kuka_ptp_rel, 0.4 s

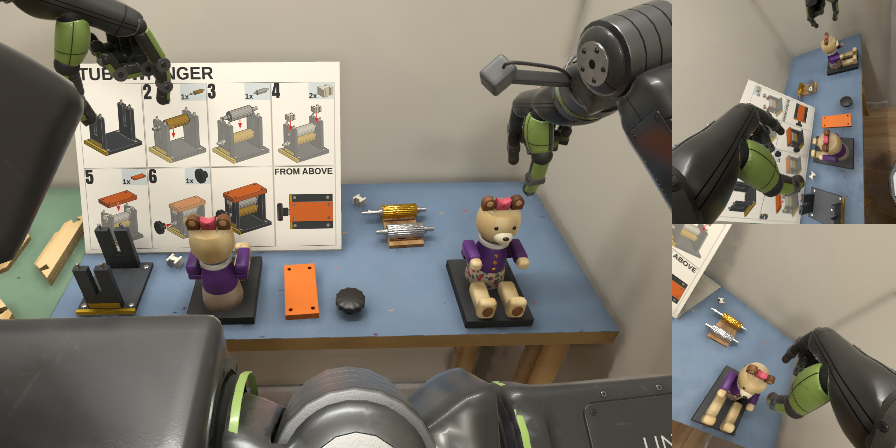R joints 134 91 -100 109 86 -84 18, 406 -457 216, 6 -3 -100, 100 -1 6, 30, tips 15 16 124, 15 78 125, 6 43 74, -10 40 66, -21 39 60. L joints 136 31 -94 100 121 -66 18, 389 1 321, 0 0 -100, -57 82 0, 43, tips 15 -7 124, 15 -86 125, 6 -43 74, -10 -41 65, -21 -39 60. Torso joints 283. Camera -109 -205 546, 78 -3 -62, -4 -100 0

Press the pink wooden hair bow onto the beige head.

R: PTP_REL {A1 1.01, A2 2.19, A3 1.97, A4 0.96, A5 0.35, A6 -2.17, A7 -0.82}
R: GRIP(42.8)
R: SET_thumb({thumb_x -0.1, thumb_y -8.5, thumb_z 0.0})
R: SET_index({index_x -0.2, index_y 6.8, index_z 0.0})
L: GRIP(42.9)
